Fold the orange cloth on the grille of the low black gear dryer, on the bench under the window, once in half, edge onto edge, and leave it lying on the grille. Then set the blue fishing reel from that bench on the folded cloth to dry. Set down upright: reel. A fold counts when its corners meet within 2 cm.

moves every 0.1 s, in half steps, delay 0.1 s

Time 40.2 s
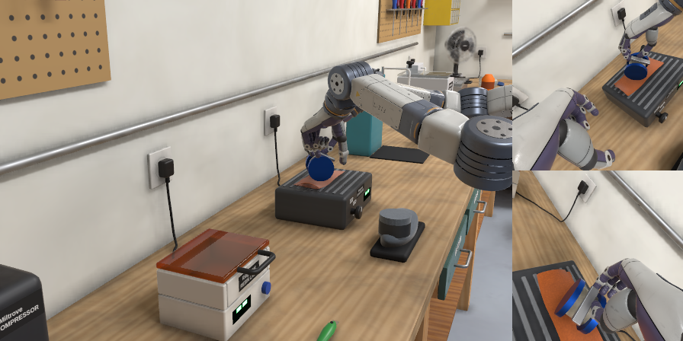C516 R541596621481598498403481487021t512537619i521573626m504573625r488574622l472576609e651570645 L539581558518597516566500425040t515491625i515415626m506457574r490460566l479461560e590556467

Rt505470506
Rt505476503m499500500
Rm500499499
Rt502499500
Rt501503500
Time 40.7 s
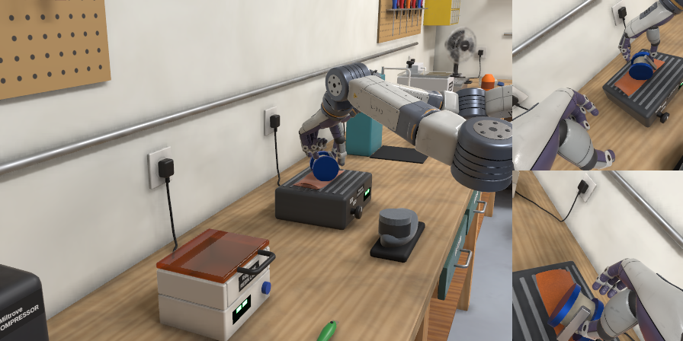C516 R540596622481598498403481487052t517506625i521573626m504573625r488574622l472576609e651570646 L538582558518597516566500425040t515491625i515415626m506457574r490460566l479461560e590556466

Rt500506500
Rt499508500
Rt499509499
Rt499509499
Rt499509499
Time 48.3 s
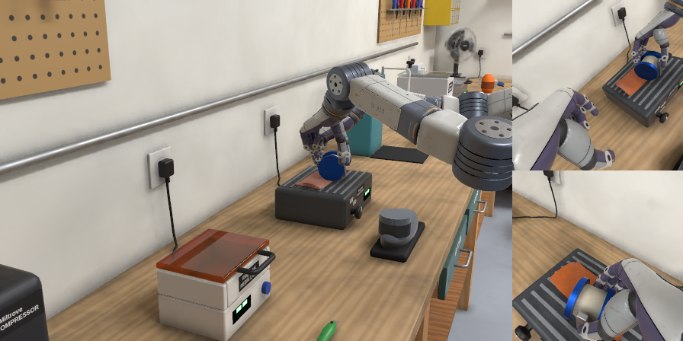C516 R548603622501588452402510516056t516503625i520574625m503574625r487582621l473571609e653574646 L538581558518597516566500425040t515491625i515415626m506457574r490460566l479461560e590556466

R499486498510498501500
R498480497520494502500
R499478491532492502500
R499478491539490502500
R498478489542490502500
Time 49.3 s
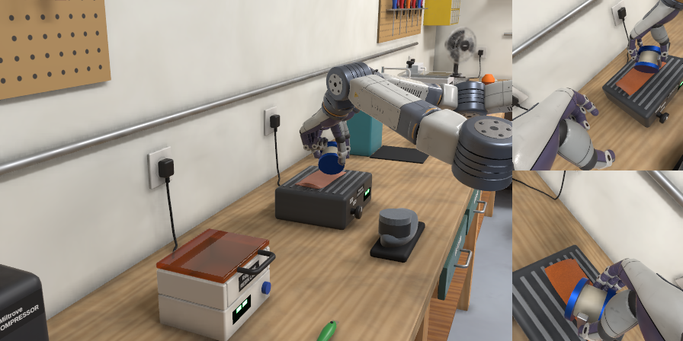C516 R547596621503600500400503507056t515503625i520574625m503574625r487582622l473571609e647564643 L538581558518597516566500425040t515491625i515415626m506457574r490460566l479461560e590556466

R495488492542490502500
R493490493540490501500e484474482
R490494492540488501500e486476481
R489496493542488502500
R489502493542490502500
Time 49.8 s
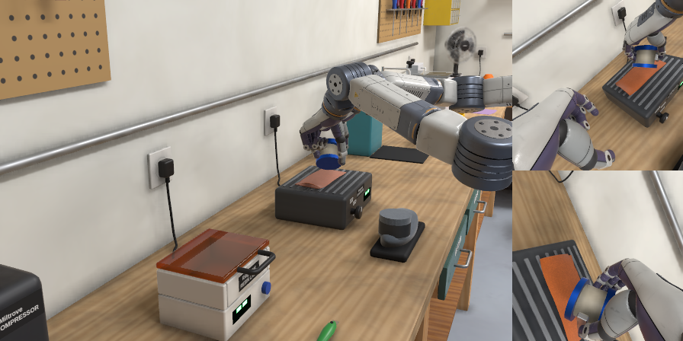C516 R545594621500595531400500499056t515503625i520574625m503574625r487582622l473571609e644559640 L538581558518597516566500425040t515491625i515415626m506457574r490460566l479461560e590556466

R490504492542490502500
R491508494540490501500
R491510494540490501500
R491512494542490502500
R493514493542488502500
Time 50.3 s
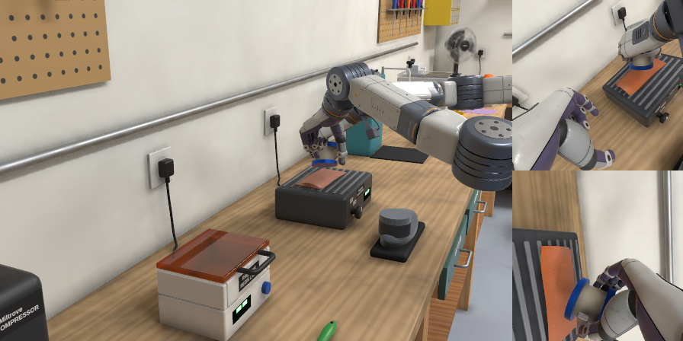C516 R542596621494577564401501490056t515503625i520574625m503574625r487582622l473571609e641558633 L538581558518597516566500425040t515491625i515415626m506457574r490460566l479461560e590556466

R496518493542488502500
R499518494539490502500
R501516494537492503500
R502514496532492502500
R502508496522494501500
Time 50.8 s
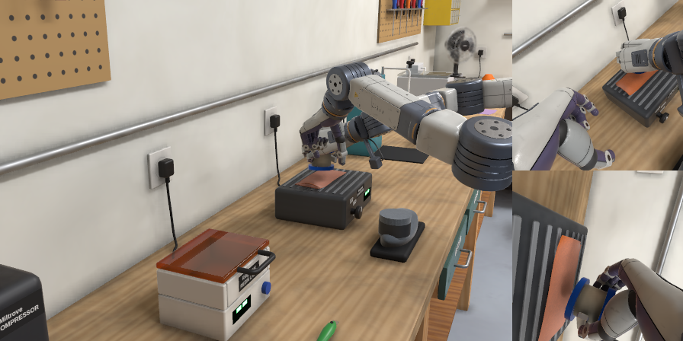C516 R541599620487554583402503483056t515503625i520574625m503574625r487582622l473571609e640560629 L538581558518597516566500425040t515491625i515415626m506457574r490460566l479461560e590556466

hold
hold
hold
R500508500
R498516501t499542493m501485495
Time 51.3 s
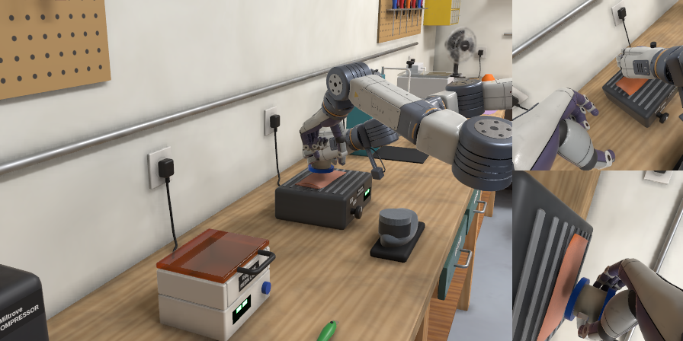C516 R541600620485546587402505480056t515503625i520574625m503574625r487582622l473571609e639561628 L538581558518597516566500425040t515491625i515415626m506457574r490460566l479461560e590556466

R499522498
R499518498
R502516499
R500510500
R502506499
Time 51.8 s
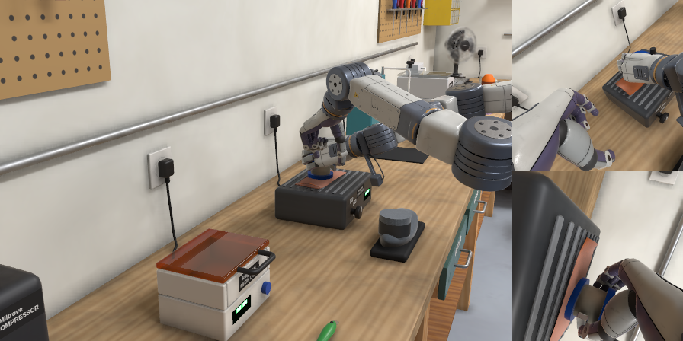C516 R540605620485546587402505481056t515503625i520574625m504574625r488582622l473571609e639564627 L538581558518597516566500425040t515491625i515415626m506457574r490460566l479461560e590556466

R502504499
hold
hold
R500502500
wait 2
R500504500t500522499i500488498m501493498r500497500
Rt501500500i500500501m500499500r500499500
Rt500498500i500502500m500502500r500502500l500502500
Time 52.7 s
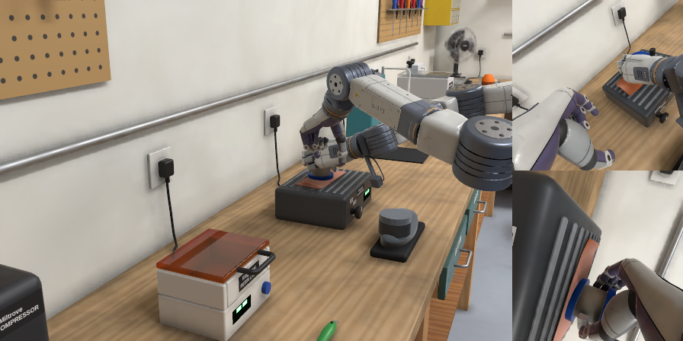C516 R541605620485546587402505481057t514502625i520574625m504575625r487582622l473571609e639564627 L538581558518597516566500425040t515491625i515415626m506457574r490460566l479461560e590556466

Rt500497501i500504500m500504500r500504500l500505500
Rt501491499i500517499m500514500r500511500l500515500
R500498500t501488498i500523500m500526499r500517500l498528495
Rt501491498m500522499r500515499l500523494
R500498500t501497499i501507500
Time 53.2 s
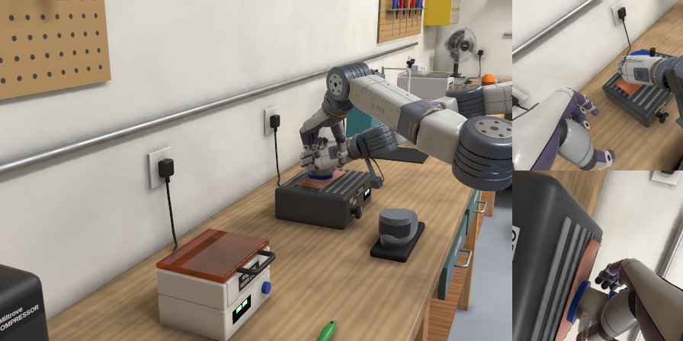C516 R541606620485546587402505481091t514490624i520596626m504596626r487598622l471595607e639564627 L538581558518597516566500425040t515491625i515415626m506457574r490460566l479461560e590556466

Rt501503501i501504500m500503500l501503498
hold
hold
hold
hold
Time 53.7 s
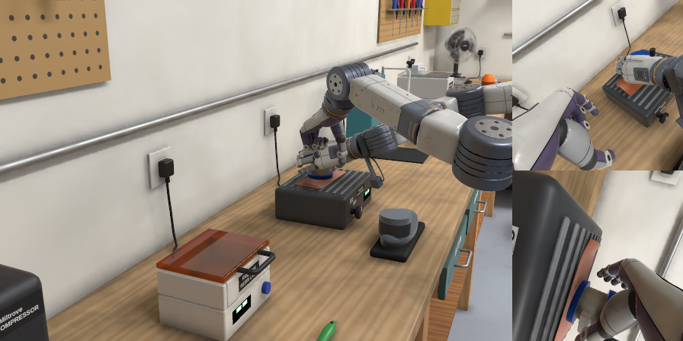C516 R541606620485546587402505481096t515492624i521602625m504603625r487603621l473598605e639564627 L538581558518597516566500425040t515491625i515415626m506457574r490460566l479461560e590556466

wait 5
R501496494
R504490481
R508478464
R512466448
R519454443
R529444440
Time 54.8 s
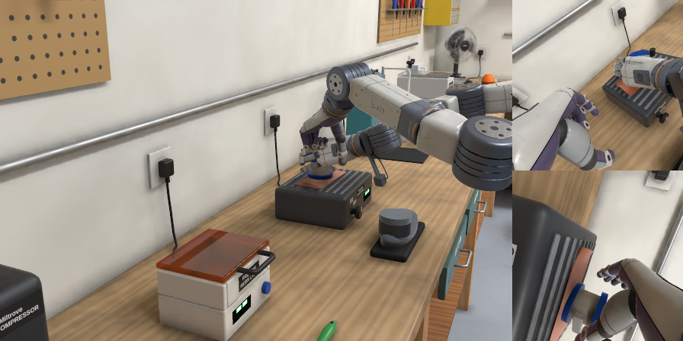C516 R542601613485546587402505480096t515492624i521602625m504603625r487603621l473598605e638562624 L538581558518597516566500425040t515491625i515415626m506457574r490460566l479461560e590556466

R541434453492500498500
R551428473476502496500
R561426500465502493500e519468564
R568432522461504491500e531472580
R571436538459504490500e536476584
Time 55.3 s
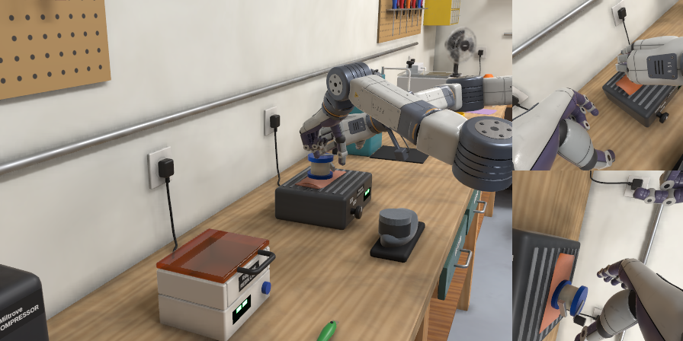C516 R554585605486560579402504480096t515492624i521602625m504603625r487603621l473598605e641555635 L538581558518597516566500425040t515491625i515415626m506457574r490460566l479461560e590556466

R573444549459504490500
R564452550461502491500
R555464546464502492500
R539478532472502494500
R519490516
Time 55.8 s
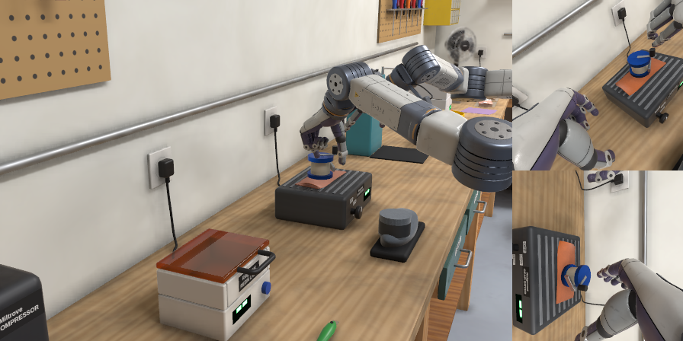C516 R570574614492582556402504480096t515492624i521602625m504603625r487603621l473598605e651554652 L538581558518597516566500425040t515491625i515415626m506457574r490460566l479461560e590557467

R505496504
hold
hold
hold
hold
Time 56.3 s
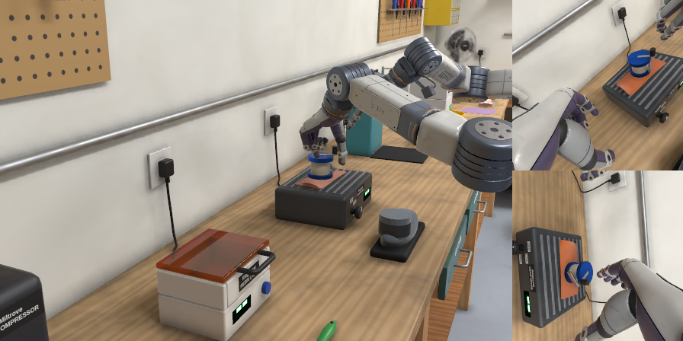C516 R571573615493584553402504480096t515492624i521602625m504603625r487603621l473598605e652554653 L538581558518597516566500425040t515491625i515415626m506457574r490460566l479461560e590557467

hold
hold
hold
hold
hold
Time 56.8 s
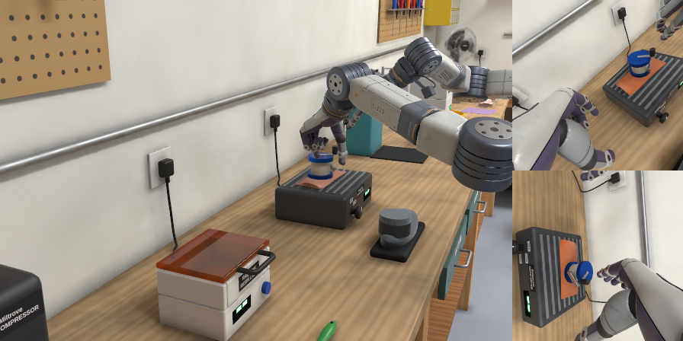C516 R571573615493584553402504480096t515492624i521602625m504603625r487603621l473598605e652554653 L538581558518597516566500425040t515491625i515415626m506457574r490460566l479461560e590557467

hold
hold
hold
hold
hold
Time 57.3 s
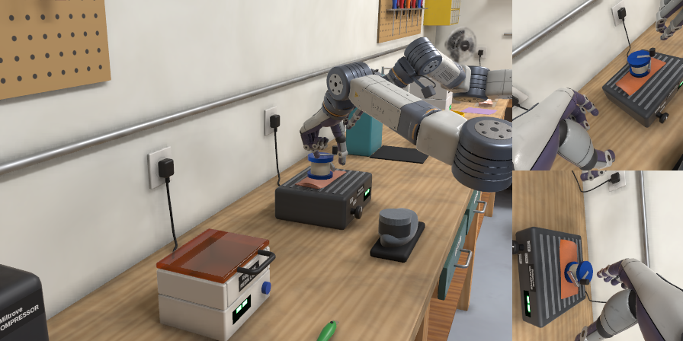C516 R571573615493584553402504480096t515492624i521602625m504603625r487603621l473598605e652554653 L538581558518597516566500425040t515491625i515415626m506457574r490460566l479461560e590557467

done
